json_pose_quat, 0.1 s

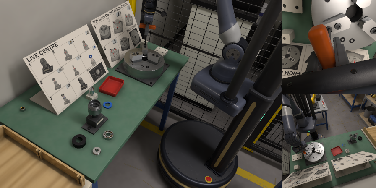R 540 160 211, 0 0 -100, -65 76 0, 20. Base. Camera -291 1123 863, 47 -57 -67, -70 -71 11
{"arm": {"position": [0.540, 0.160, 0.211], "rotation": [0.001, -0.347, 0.938, -0.001], "gripper": 0.020}, "base": [0.000, 0.000, 0.000]}

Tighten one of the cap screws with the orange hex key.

{"arm": {"position": [0.541, 0.160, 0.218], "rotation": [0.000, -0.454, 0.891, 0.002], "gripper": 0.000}}
